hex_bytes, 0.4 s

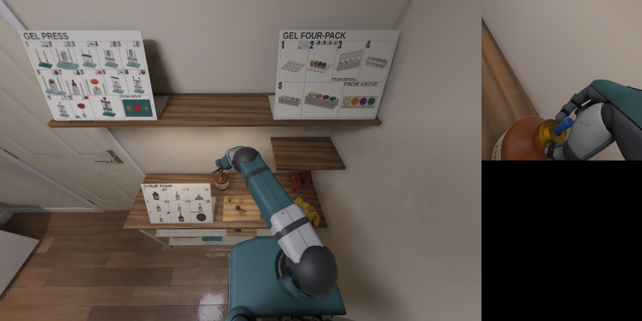R -143 918 651, -3 100 -2, -39 1 92, 21, tips 12 22 125, 18 71 125, 7 44 70. Base. Camera 1912, 0 78 63, 100 0 0

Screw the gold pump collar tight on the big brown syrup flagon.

800800800800800800FB87CC8AC7F88457527E9800800800800800800
